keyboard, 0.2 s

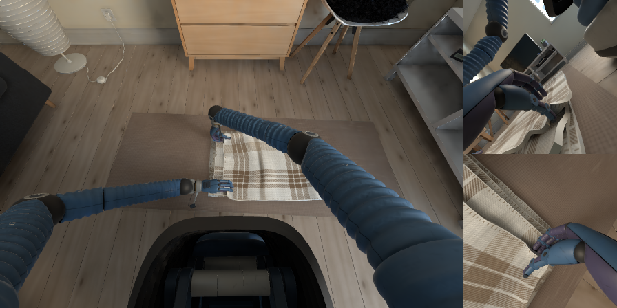R -34 911 524, 57 82 -4, -82 57 5, 45, tips 15 12 144, 23 71 142, 6 71 142, -11 72 137. L -18 908 191, 69 72 4, -72 70 -4, 41, tips 15 -13 144, 23 -69 142, 6 -69 142, -10 -70 138. Camera 981, 1 91 42, 100 -1 0

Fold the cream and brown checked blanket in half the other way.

R> x1 thumb 0 1 0 index 0 -2 -1 middle 0 -1 1 ring 0 -2 0 L> f1 j1 x1 thumb 0 -2 0 index 0 2 0 middle 0 2 0 ring 1 2 0
